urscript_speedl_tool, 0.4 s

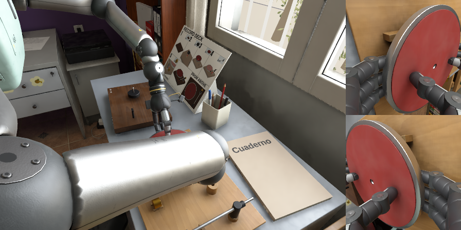R 22 531 409, -19 78 60, 24 63 -74, 24, tips 0 -17 143, 23 24 147, 0 25 147, -23 24 146. L -25 531 553, 19 78 -60, 24 -63 -74, 24, tips 0 17 143, 23 -23 146, 0 -24 146, -23 -23 146. Base. Camera 592, 0 63 78, 100 0 0

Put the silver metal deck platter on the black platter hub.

speedl(in_tool([0.001, -0.020, -0.027, 0.00, 0.00, 0.00]), a=5) # right
rq_move(237) # right
set_thumb([0.000, 0.000, 0.000]) # right
set_index([0.000, 0.000, 0.000]) # right
set_middle([0.000, 0.000, 0.000]) # right
set_ring([0.000, 0.000, 0.000]) # right
speedl(in_tool([0.002, 0.018, -0.025, 0.00, 0.00, 0.00]), a=5) # left
rq_move(237) # left
set_thumb([0.000, -0.001, 0.003]) # left
set_index([0.000, 0.000, 0.000]) # left
set_middle([0.000, 0.003, 0.000]) # left
set_ring([0.000, 0.000, 0.000]) # left
set_base([0.000, 0.000, 0.000])
